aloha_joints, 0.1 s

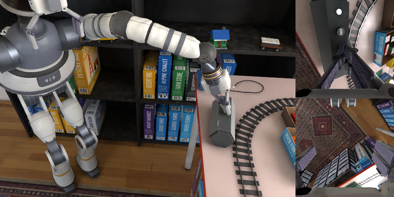R joints 170 8 92 80 -37 -106 80, 281 15 349, 0 0 -100, 0 100 0, 120. L joints 141 -5 -48 57 47 -47 -92, 636 421 98, 38 27 -88, 72 51 47, 0. Torso joints 354. Camera 930 -184 675, -58 48 -66, 63 77 0
[2.456, -0.083, -0.832, 1.002, 0.824, -0.813, -1.612, 0.00, 2.962, 0.135, 1.603, 1.389, -0.654, -1.845, 1.405, 1.00, 0.354]

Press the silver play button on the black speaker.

[2.455, -0.082, -0.832, 1.000, 0.823, -0.814, -1.611, 0.00, 2.962, 0.134, 1.603, 1.387, -0.654, -1.845, 1.404, 1.00, 0.354]
